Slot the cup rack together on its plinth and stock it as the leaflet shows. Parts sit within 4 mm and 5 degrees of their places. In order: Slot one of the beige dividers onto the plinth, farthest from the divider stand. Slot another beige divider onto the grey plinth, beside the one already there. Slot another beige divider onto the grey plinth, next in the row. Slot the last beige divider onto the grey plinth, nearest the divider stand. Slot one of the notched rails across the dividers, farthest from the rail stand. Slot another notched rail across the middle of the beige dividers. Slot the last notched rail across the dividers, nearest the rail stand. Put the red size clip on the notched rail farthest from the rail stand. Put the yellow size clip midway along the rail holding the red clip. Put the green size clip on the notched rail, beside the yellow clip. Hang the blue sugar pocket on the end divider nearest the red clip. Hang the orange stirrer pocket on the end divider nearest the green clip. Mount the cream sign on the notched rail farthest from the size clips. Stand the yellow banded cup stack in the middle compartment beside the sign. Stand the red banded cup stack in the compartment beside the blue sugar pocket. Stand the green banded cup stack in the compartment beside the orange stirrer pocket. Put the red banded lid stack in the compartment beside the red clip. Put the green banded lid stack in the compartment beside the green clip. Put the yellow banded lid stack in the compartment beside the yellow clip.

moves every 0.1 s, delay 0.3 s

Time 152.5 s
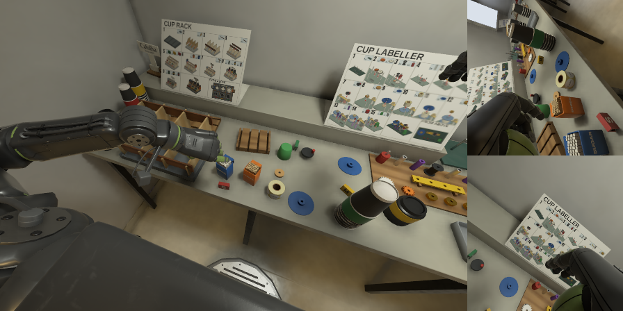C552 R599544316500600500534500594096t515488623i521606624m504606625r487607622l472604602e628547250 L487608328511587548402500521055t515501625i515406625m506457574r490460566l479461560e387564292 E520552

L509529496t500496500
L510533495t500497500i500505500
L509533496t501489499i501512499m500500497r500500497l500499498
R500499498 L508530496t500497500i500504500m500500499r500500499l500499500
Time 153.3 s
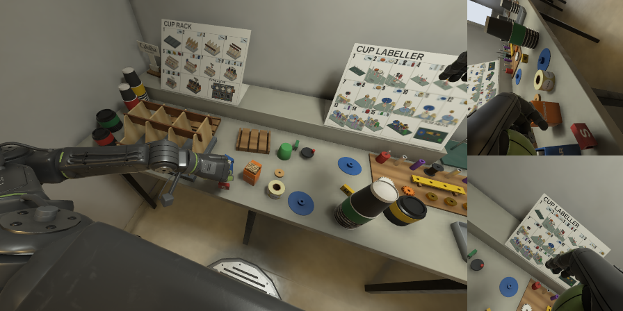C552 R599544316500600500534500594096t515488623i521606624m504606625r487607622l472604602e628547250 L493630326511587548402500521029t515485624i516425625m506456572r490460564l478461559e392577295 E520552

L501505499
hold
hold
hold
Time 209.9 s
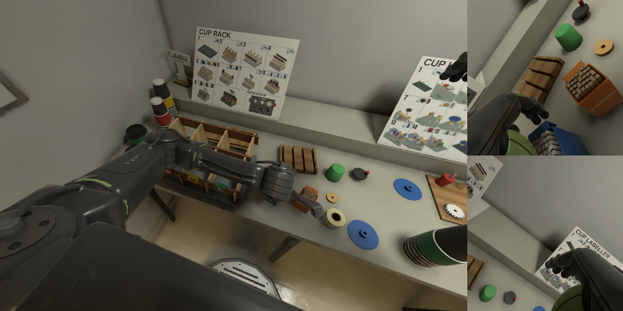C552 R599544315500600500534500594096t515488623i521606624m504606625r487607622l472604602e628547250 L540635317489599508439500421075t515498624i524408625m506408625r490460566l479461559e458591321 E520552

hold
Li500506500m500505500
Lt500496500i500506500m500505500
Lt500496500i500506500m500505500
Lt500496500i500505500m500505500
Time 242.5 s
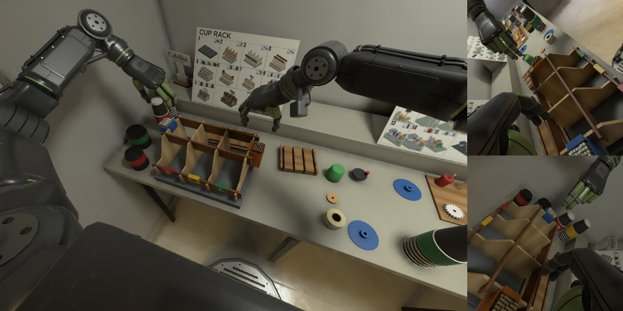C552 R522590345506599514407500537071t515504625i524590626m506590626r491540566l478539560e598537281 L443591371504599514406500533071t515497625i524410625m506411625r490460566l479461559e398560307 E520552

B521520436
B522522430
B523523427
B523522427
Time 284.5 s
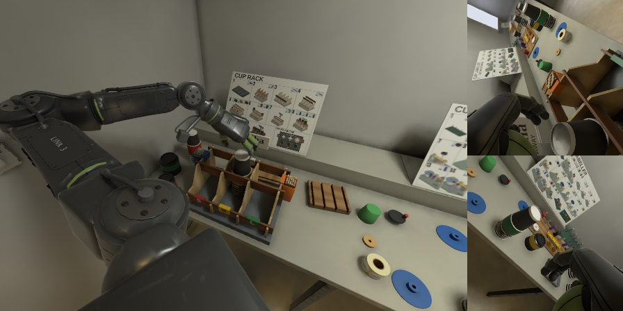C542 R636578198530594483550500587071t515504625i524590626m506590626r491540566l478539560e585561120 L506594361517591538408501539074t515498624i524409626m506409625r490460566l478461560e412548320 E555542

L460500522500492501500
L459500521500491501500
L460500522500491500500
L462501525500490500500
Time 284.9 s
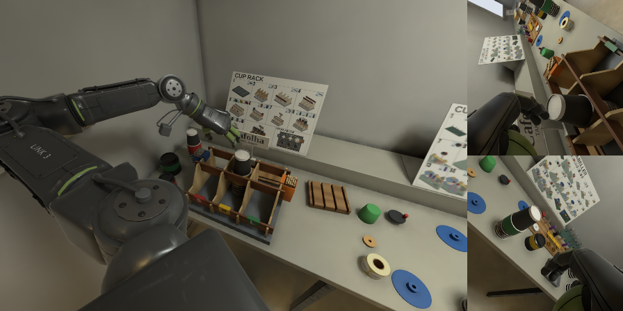C542 R636578198530594483550500587071t515504625i524590626m506590626r491540566l478539560e585561120 L493593367514591540405501531074t515498624i524410626m506409625r490460566l478461560e407547312 E555542

L467503529500488501500
L472504533500485501500
L477505534500484501500
L483505533501484501500
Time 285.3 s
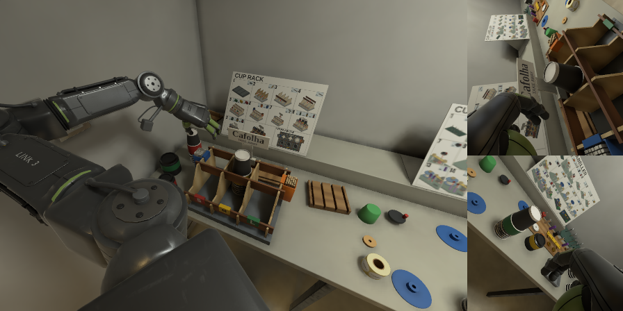C542 R636578198530594483550500587071t515504625i524590626m506590626r491540566l478539560e585561120 L474594379507591541401501516074t515498624i524410626m506409625r490460566l478461560e404548306 E555542

L488504532501484500500
L490504532500484500500
L490505531500485500500
L490505529501486500500
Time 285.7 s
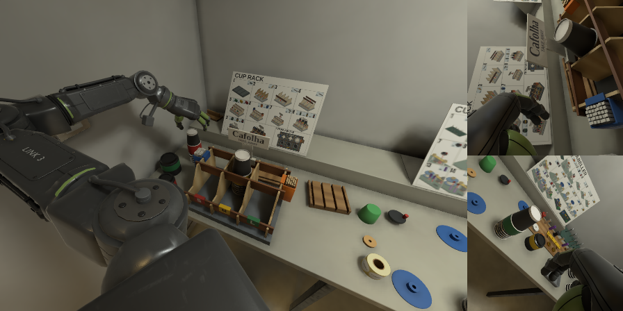C542 R636578198530594483550500587071t515504625i524590626m506590626r491540566l478539560e585561120 L464596393497591542400500493074t515498624i524410626m506409625r490460566l478461560e406547308 E555542

L492507524501488501500
L494510518501491501500
L497514511501494500500
L499517505
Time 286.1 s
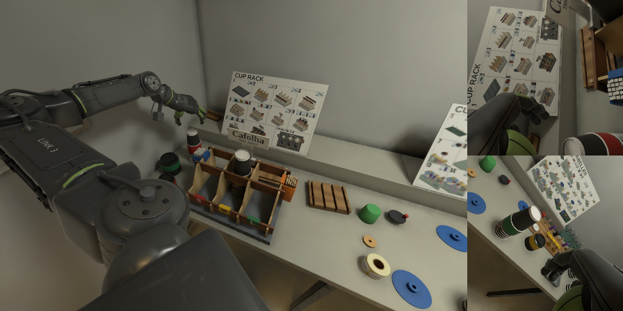C542 R636578198530594483550500587071t515504625i524590626m506590626r491540566l478539560e585561120 L459599405488591540404500471074t515498624i524410626m506409625r490460566l478461560e409546314 E555542

L501516501
L501511500
L501506500
L501502500
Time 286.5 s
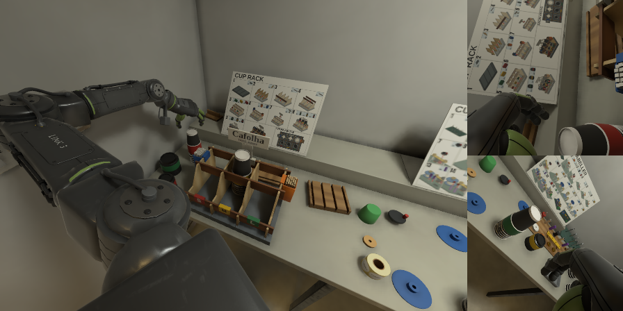C542 R636578198530594483550500587071t515504625i524590626m506590626r491540566l478539560e585561120 L457605410485591539407500464074t515498624i524410626m506409625r490460566l478461560e411546318 E555542

hold
hold
L501499499
hold
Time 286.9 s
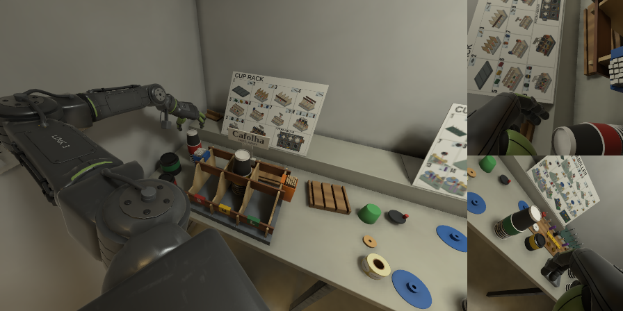C542 R636578198530594483550500587071t515504625i524590626m506590626r491540566l478539560e585561120 L457608410485591540406500465074t515498624i524410626m506409625r490460566l478461560e411547318 E555542

L501502499
L501505499
L500509500
L500512500
L500514499
L500514499
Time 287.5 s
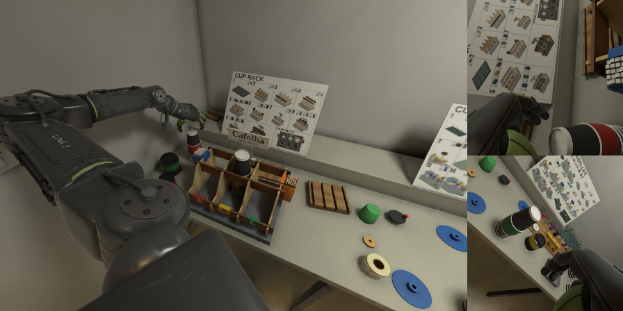C542 R636578198530594483550500587071t515504625i524590626m506590626r491540566l478539560e585561120 L457610410485591540406500465074t515498624i524410626m506409625r490460566l478461560e411547318 E555542

L501510499
L501506500
L501503500
hold
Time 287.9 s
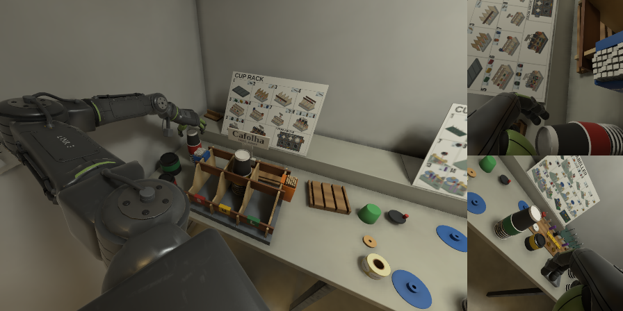C542 R636578198530594483550500587071t515504625i524590626m506590626r491540566l478539560e585561120 L457615409485591540406500465074t515498624i524410626m506409625r490460566l478461560e412549319 E555542

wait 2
Lt500495500i500504500m500505500
hold
Lt500495500i500504500m500505500
Lt500495500i500504500m501505500
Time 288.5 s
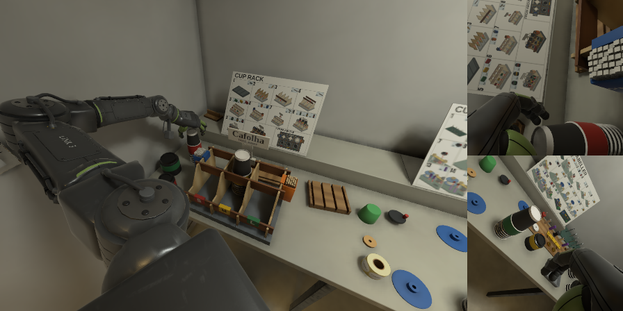C542 R636578198530594483550500587071t515504625i524590626m506590626r491540566l478539560e585561120 L457617409485591540406500465074t515498624i524410626m506409625r490460566l478461560e412549320 E555542

Lt500495500i500504500m501505500
Lt500495500i500504500m500505500
Lt500495500i500504500m500505500
Lt500496500i500505500m500505500
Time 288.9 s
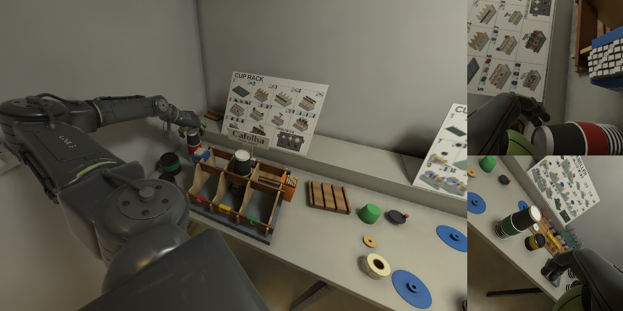C542 R636578198530594483550500587071t515504625i524590626m506590626r491540566l478539560e585561120 L457617409485591540406500465063t515492624i523414626m506415625r490460566l478461560e412549320 E555542

Lt500496500i500505500m500505500
Lt500496500i500505500m500505500
Lt500496500i500505500m500505500
Lt500497500i500502500m500501500
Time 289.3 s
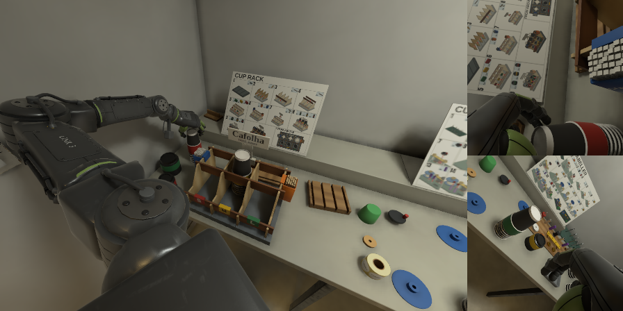C542 R636578198530594483550500587071t515504625i524590626m506590626r491540566l478539560e585561120 L457617409485591540406500465052t515487624i523419626m506420625r490460566l478461560e412549320 E555542

Lt501488498i500505499m500504498r500500498l501499498
Lt502480496i499508498m500508497r500500497
Lt502478496i499510498m499510497l501499497
Lt502478496i499512498m499511497r500500497
Lr500500497l500500498
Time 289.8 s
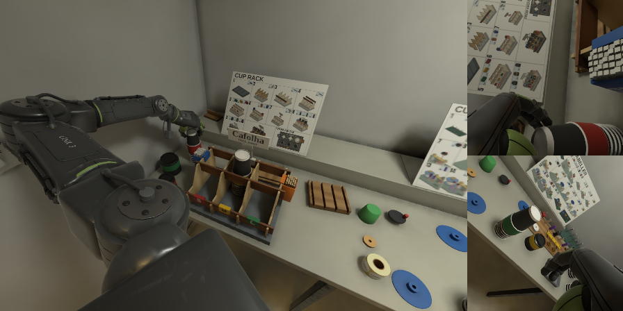C542 R636578198530594483550500587071t515504625i524590626m506590626r491540566l478539560e585561120 L457617409485591540406500465046t515485624i524423626m506425625r490460565l479461559e412549320 E555542

Li499512498m500511497l500500498
Lr500500497l500500498
hold
Lr500499497l500499498
L501496499
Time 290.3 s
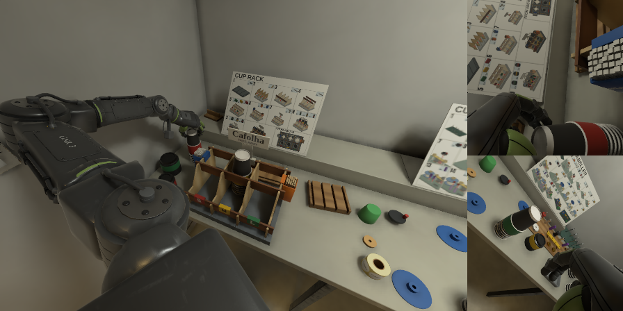C542 R636578198530594483550500587071t515504625i524590626m506590626r491540566l478539560e585561120 L457617409485591540406500465043t515482624i524424625m506426625r490460561l479460556e412549320 E555542

L501492499
L500485500r500499498l500499498
L500478500
L501471500
L502466500t501479495r500498499
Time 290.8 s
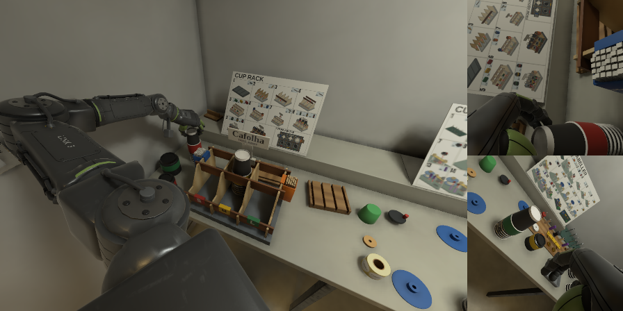C542 R636578198530594483550500587071t515504625i524590626m506590626r491540566l478539560e585561120 L457615409485591540406500465043t515483624i524424625m506426625r490459558l478459553e412549319 E555542

L501463500
L500462499
L501462499
L502462500
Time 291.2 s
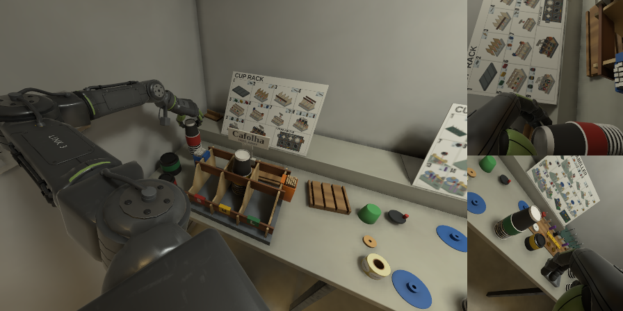C542 R636578198530594483550500587071t515504625i524590626m506590626r491540566l478539560e585561120 L457603410485591540406500465043t515483624i524424625m506426625r490458556l478458551e411546318 E555542

L501463500
L501463500
L501463498
L503465495499502500500
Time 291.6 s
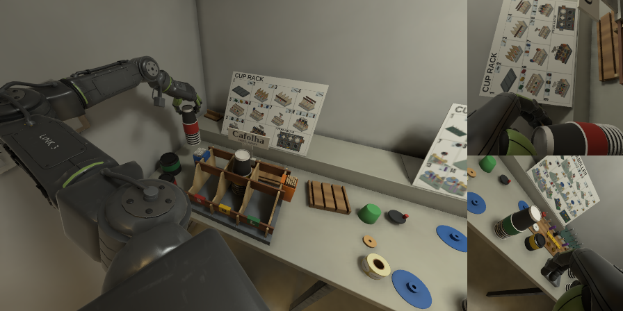C542 R636578198530594483550500587071t515504625i524590626m506590626r491540566l478539560e585561120 L457587409485591540406500465043t515482624i524424625m506426625r490457556l478458551e411544317 E555542

L505473485500507500500
L509483475500512500500
L511490468500514500500
L511494466500515500500
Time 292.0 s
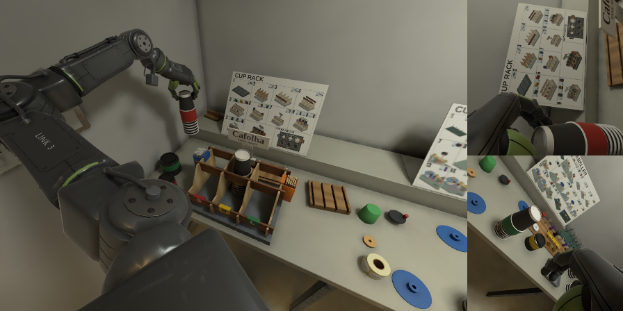C542 R636578198530594483550500587071t515504625i524590626m506590626r491540566l478539560e585561120 L458572408486591539406500467043t515482624i524424625m506426625r490457556l478458551e411542317 E555542

L511497466500516500500
L512498467499517500500
L515499469499516500500
L519500471499516500500
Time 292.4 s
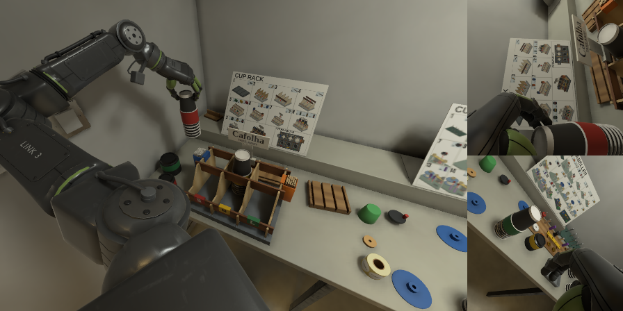C542 R636578198530594483550500587071t515504625i524590626m506590626r491540566l478539560e585561120 L462569395495591542401500487043t515482624i524424625m506426625r490457556l478458551e408543312 E555542

L523499475500516500500
L527498478500516500500
L530498481499516500500
L529499484499515501500
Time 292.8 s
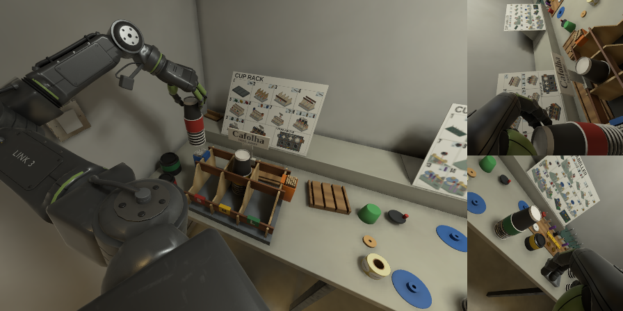C542 R636578198530594483550500587071t515504625i524590626m506590626r491540566l478539560e585561120 L468568383504591542400500509043t515482624i524424625m506426625r490457556l478458551e406545308 E555542

L526500487499512501500
L521503490500509500500
L514509494500506500500
L507515498500503500500
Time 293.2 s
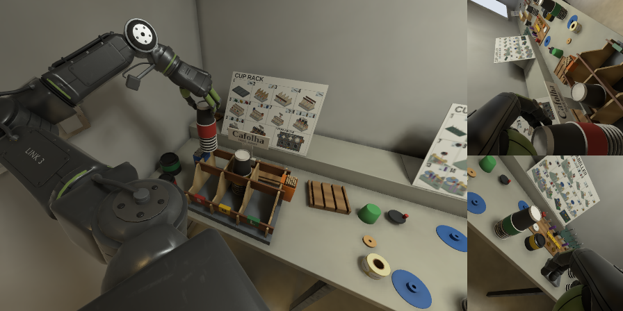C542 R636578198530594483550500587071t515504625i524590626m506590626r491540566l478539560e585561120 L480568375513591540405500531043t515482624i524424625m506426625r490457556l478458551e408547313 E555542

L503519500
L501520500
L501520500
L501520500
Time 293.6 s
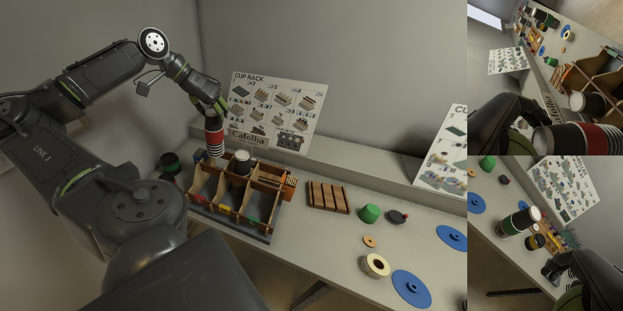C542 R636578198530594483550500587071t515504625i524590626m506590626r491540566l478539560e585561120 L487572372516591538409499540043t515482624i524424625m506426625r490457556l478458551e409548315 E555542

L501519500
L501518499
L501519499
L501519499
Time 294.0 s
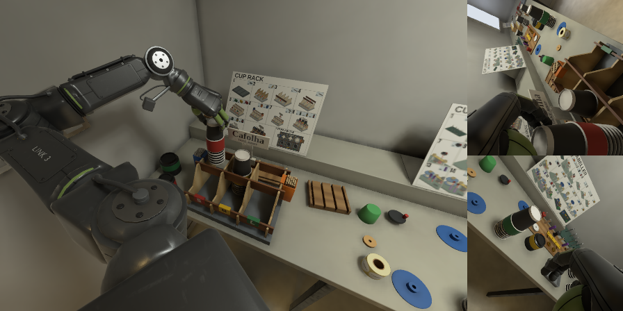C542 R636578198530594483550500587071t515504625i524590626m506590626r491540566l478539560e585561120 L487582372516591538409499540043t515482624i524424625m506426625r490457556l478458551e408549314 E555542

L501519499t500479496m500510498
L501519500
L501519501
L501519500
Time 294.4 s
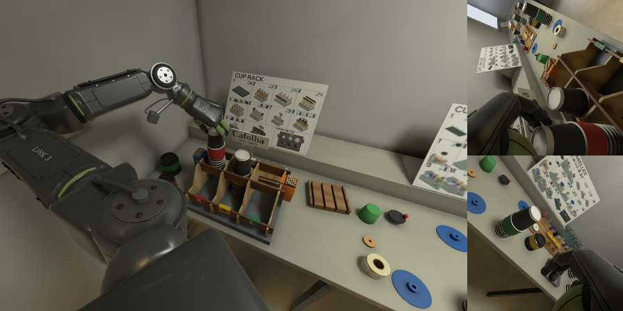C542 R636578198530594483550500587071t515504625i524590626m506590626r491540566l478539560e585561120 L487590371516591538409499540043t515482624i524424625m506426625r490457556l478458551e407549313 E555542

L501519500500501500500
L500519500
L500519500
L500517500
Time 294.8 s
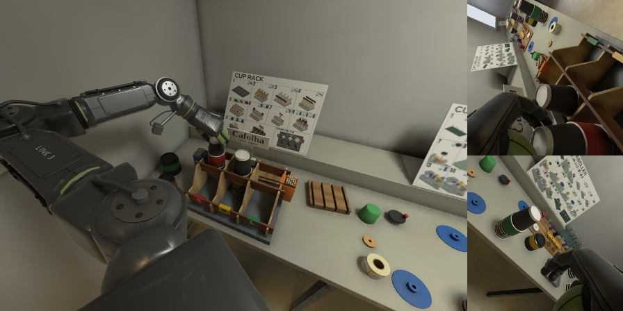C542 R636578198530594483550500587071t515504625i524590626m506590626r491540566l478539560e585561120 L487599371516591538409499541043t514482624i524424625m506426625r490457556l478458551e407550313 E555542

L500513500
L500509499
hold
Lt503479496
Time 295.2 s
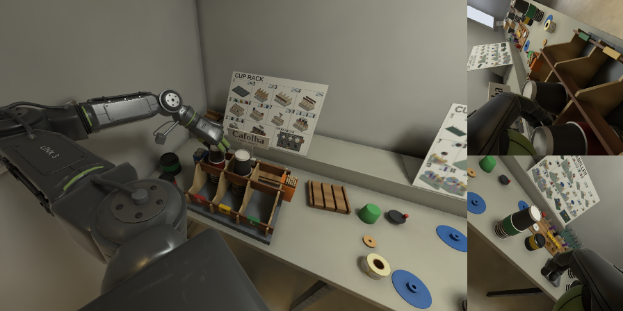C542 R636578198530594483550500587071t515504625i524590626m506590626r491540566l478539560e585561120 L487607372517591538409499541043t514482624i524424625m506426625r490457556l478458551e408551313 E555542

L501499500
hold
hold
hold
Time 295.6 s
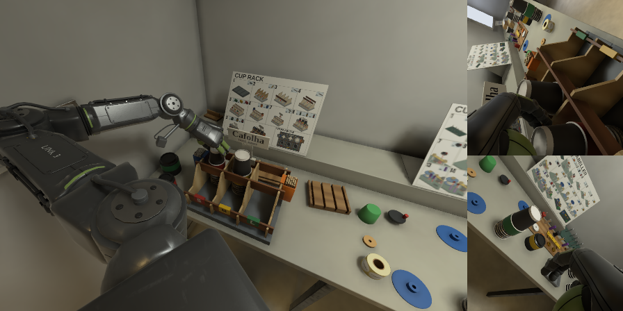C542 R636578198530594483550500587071t515504625i524590626m506590626r491540566l478539560e585561120 L487609371517591538409499541043t514483624i524424625m506426625r490457556l478458551e408551314 E555542

L501502500
L501504500
L501504500
L502504501
hold
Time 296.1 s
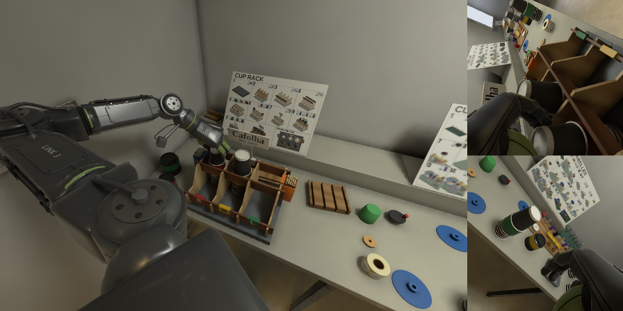C542 R636578198530594483550500587071t515504625i524590626m506590626r491540566l478539560e585561120 L487609371517591538409499541043t515483624i524424625m506426625r490457556l478458551e408551314 E555542

hold
L500501500
hold
Lt501484497i499509499m500508498
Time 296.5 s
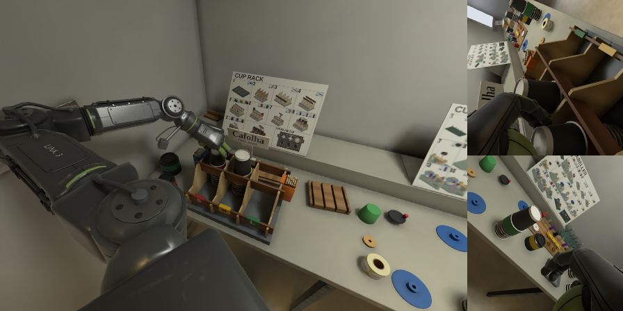C542 R636578198530594483550500587071t515504625i524590626m506590626r491540566l478539560e585561120 L488611372517591538409499541043t515483624i524424625m506426625r490457556l478458551e408551315 E555542

Lt500494500i500503500m500503500
Lt500501500i500499500m500499500
Lt500503500i500497500m500497500
Lt500504500i500495500m500495500
Lt501509500i500489500m500488500r500502504l501502502
Lt501507500i500493500m500491500l501502505
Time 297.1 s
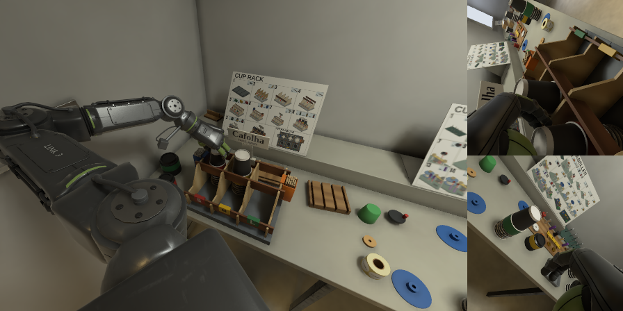C542 R636578198530594483550500587071t515504625i524590626m506590626r491540566l478539560e585561120 L488611372517591538409499541046t514485624i524423625m506425626r490457556l478458551e408551314 E555542

Lt500504500r500502507l500501504
Lr500500504l500501503
Lt500499500r500500502
Lr500500502l500500502
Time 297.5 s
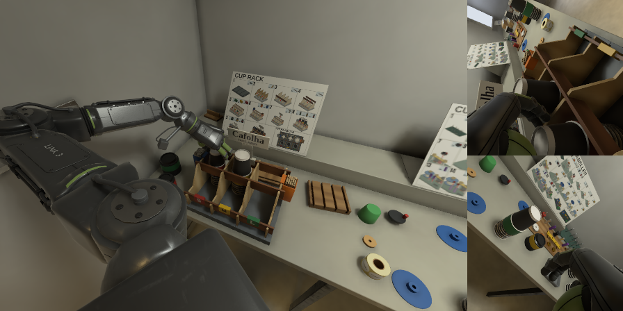C542 R636578198530594483550500587071t515504625i524590626m506590626r491540566l478539560e585561120 L488611372517591538409499541063t515493624i524414625m507414626r490459559l479460554e408551314 E555542

Ll500500502
Lr500500502
Lr500500502l500500502
hold
Ll501500501
L500497500
L500494499
L501488499
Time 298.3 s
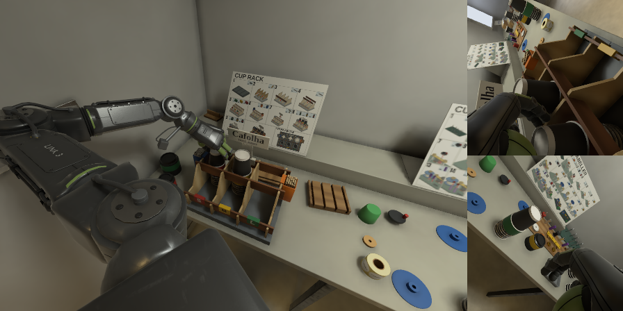C542 R636578198530594483550500587071t515504625i524590626m506590626r491540566l478539560e585561120 L488611372517591538409499541063t515492624i524414625m507414626r490459565l478461559e408551314 E555542

L501483499
L500479498
L500477498
L500479498
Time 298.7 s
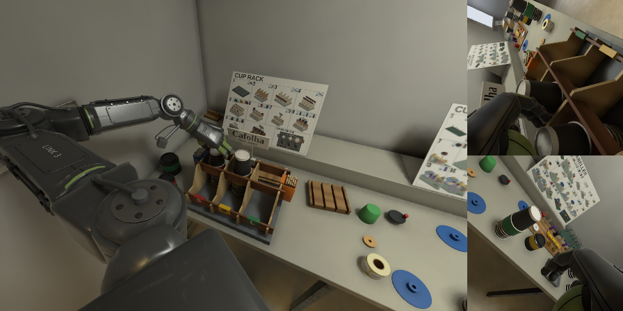C542 R636578198530594483550500587071t515504625i524590626m506590626r491540566l478539560e585561120 L488609371517591538409499541063t515492624i524414625m507414626r490459566l479461559e408551314 E555542

L500482499
L501487500
L501492500
L501496500
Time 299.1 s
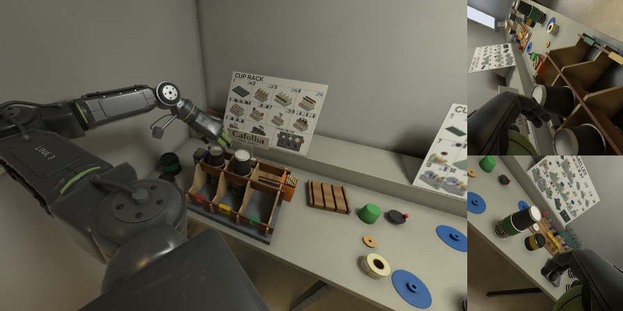C542 R636578198530594483550500587071t515504625i524590626m506590626r491540566l478539560e585561120 L487600371517591538409499541063t515492624i524414625m507414626r490459566l479461559e407550312 E555542

hold
hold
hold
L502500501 B500500501
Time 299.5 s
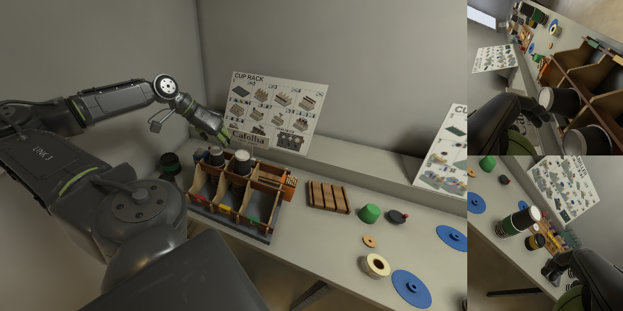C542 R636578198530594483550500587071t515504625i524590626m506590626r491540566l478539560e585561120 L487596370517591538409499541063t515492624i524414625m507414626r490459566l479461559e407549312 E555542

L503500501 B500500502
L504499501 B500499504
L505499501500501500500 B500499505
L507499501500502500500 B500499507
L508499502500502500500 B500498508
L510500503500502500500 B499498509
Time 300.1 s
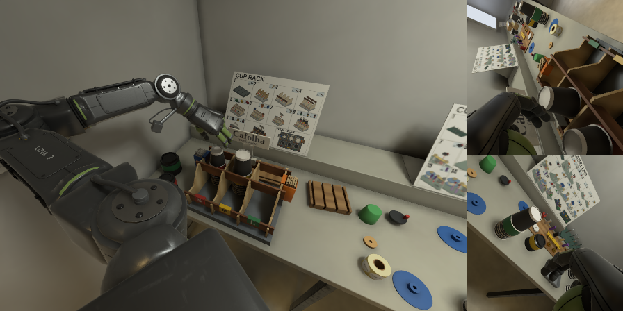C542 R636578198530594483550500587071t515504625i524590626m506590626r491540566l478539560e585561120 L488596371517591538409499541063t515492624i524414625m507414626r490459566l479461559e408549313 E555542

L511500503500502500500 B499498511
L512499503500502500500 B500498512
L512499503500503500500 B500497514
L515500503500503500500 B500497515
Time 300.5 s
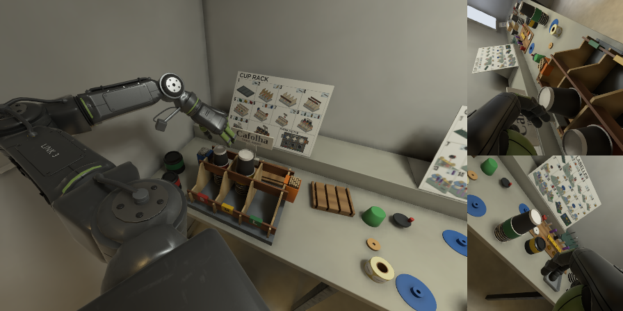C542 R636578198530594483550500587071t515504625i524590626m506590626r491540566l478539560e586561120 L491596371518591538410500543063t515492624i524414625m507414626r490459566l479461559e409550315 E555542

L516499503500503500500 B500497516
L517499503500503500500 B500496517
L518499503500504500500 B499496518
L519499502500504500500 B499496519
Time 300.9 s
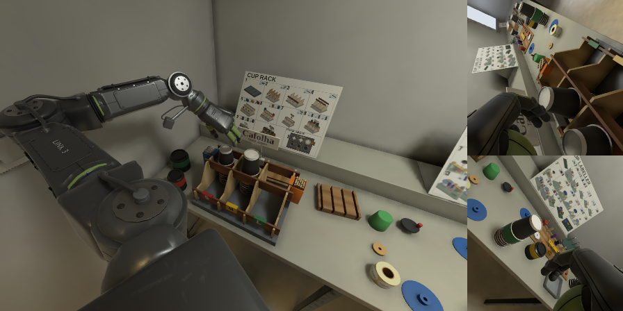C542 R636578198530594483550500587071t515504625i524590626m506590626r491540566l478539560e585561120 L497596373519591537412500547063t515492624i524414625m507414626r490459566l479461559e412551321 E555542

L519499502500504500500 B499496520
L519500503500504500500 B500496521
L521500503501504500500 B500496522
L522499502501505500500 B500496523
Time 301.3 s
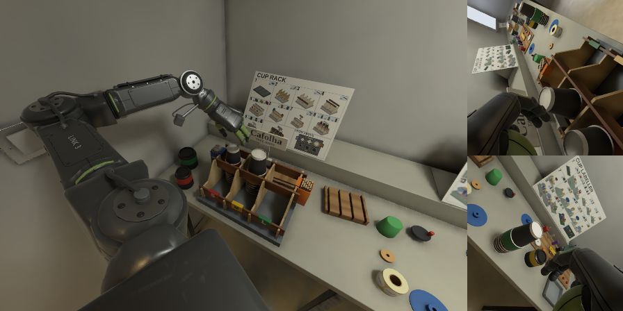C542 R636578198530594483550500587071t515504625i524590626m506590626r491540566l478539560e586561120 L503596374521591536414500551063t515492624i524414625m507414626r490459566l479461559e416552326 E555542

L523499501500505500500 B499495524
L523499501500505500500 B499495524
L523499501500505500500 B499495524
L523499500500505499500 B500495524
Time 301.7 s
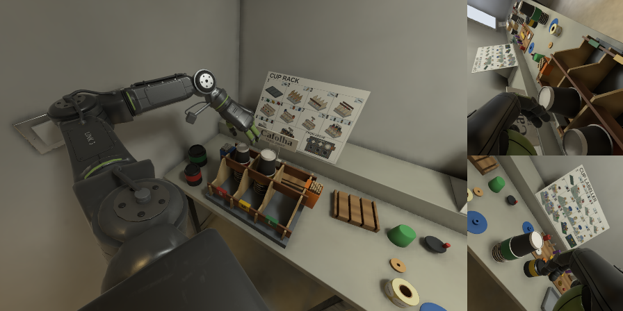C542 R636578198530594483550500587071t515504625i524590626m506590626r491540566l478539560e585561120 L513596375523591534418499558063t515492624i524414625m507414626r490459566l479461559e423554333 E555542

L524500500500505499500 B500495525
L524499500500505500500 B500495525
L524499499500505500500 B499495525
L524499498501504500500 B499495525
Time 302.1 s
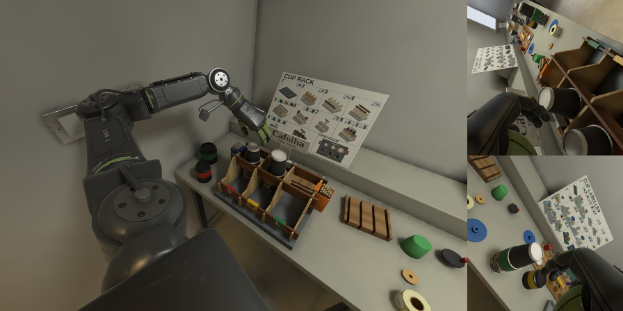C542 R636578198530594483550500587071t515504625i524590626m506590626r491540566l478539560e585561120 L523596376526591532423500563063t515492624i524414625m507414626r490459566l479461559e431556340 E555542

L523499498501504500500 B499495525
L523498497500505500500 B500495525
L523499498500505500500 B500496524
L523499497500505500500 B500496524
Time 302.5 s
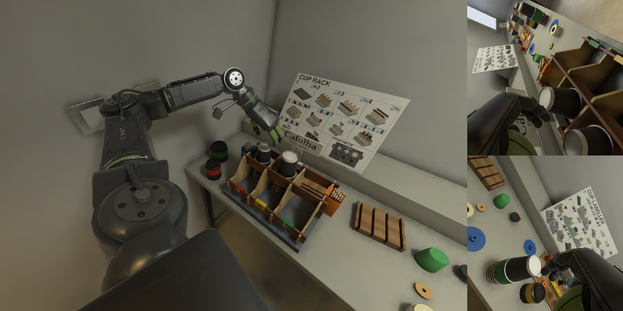C542 R636578198530594483550500587071t515504625i524590626m506590626r491540566l478539560e586561120 L532596376528591530427500568063t515492624i524414625m507414626r490459566l479461559e439558344 E555542

L521500497500505500500 B499495524
L520499496500504499500 B499495523
L520498495500504499500 B499496522
L520498495500505500500 B500496522
